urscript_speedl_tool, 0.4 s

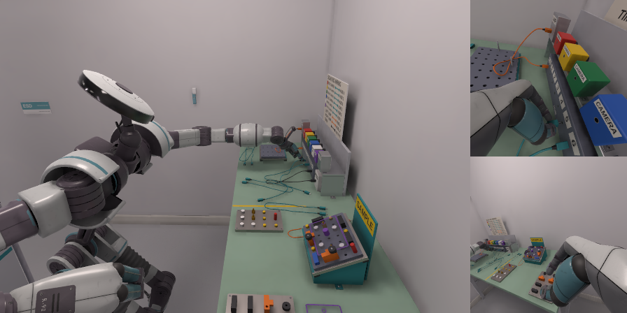R -208 379 347, 5 71 70, 99 -13 7, 13, tips 22 34 153, 23 81 155, 8 54 93. L 390 723 1600, 65 71 -27, -4 -32 -95, 0, tips 24 -45 153, 24 -74 155, 9 -56 79. Base. Camera 786, -1 40 92, 100 4 0

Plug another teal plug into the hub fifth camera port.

speedl(in_tool([0.000, 0.000, 0.000, 0.00, 0.00, 0.00]), a=5) # right
rq_move(227) # right
set_thumb([0.000, 0.000, 0.000]) # right
set_index([0.000, 0.000, 0.000]) # right
set_middle([0.000, 0.000, 0.000]) # right
speedl(in_tool([0.003, -0.006, 0.017, 0.00, 0.00, 0.00]), a=5) # left
rq_move(255) # left
set_thumb([0.000, 0.000, 0.000]) # left
set_index([0.000, 0.000, 0.000]) # left
set_middle([0.000, 0.000, 0.000]) # left
set_base([0.000, 0.000, 0.000])
